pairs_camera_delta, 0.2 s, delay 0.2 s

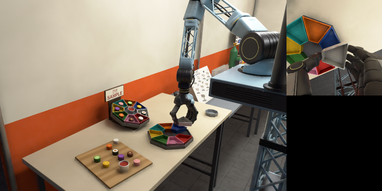R 239 147 1417, 2 93 36, 92 -15 35, 70, tips 0 -48 176, 30 45 178, 0 45 178, -30 45 178. Camera 717, 1 -94 -34

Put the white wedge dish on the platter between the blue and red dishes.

position x=+4 y=+22 z=-29 rotation rx=-0.2 ry=+12.3 rz=+4.7 grip=-15 thumb thumb_x=+0 thumb_y=+13 thumb_z=-2 index index_x=+0 index_y=-7 index_z=-1 middle middle_x=+0 middle_y=-7 middle_z=-1 ring ring_x=+0 ring_y=-7 ring_z=-1
